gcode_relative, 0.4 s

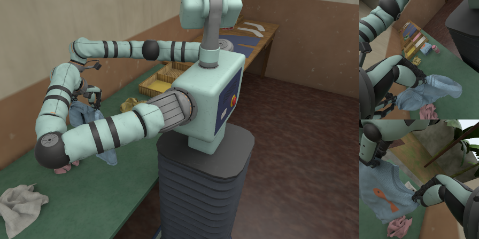R 489 181 445, 0 0 -100, 5 100 0, 0, tips 10 36 103, 17 34 102, 4 46 108. L 368 183 447, 0 0 -100, -9 100 0, 0, tips 13 -32 105, 18 -40 105, 5 -41 104. Base. Camera -297 767 1016, 37 -71 -60, -88 -47 2

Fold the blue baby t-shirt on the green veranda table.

T1 G91 G1 X-1.2 Y-1.0 Z0.2
T2 G91 G1 X-0.6 Y-1.4 Z0.4
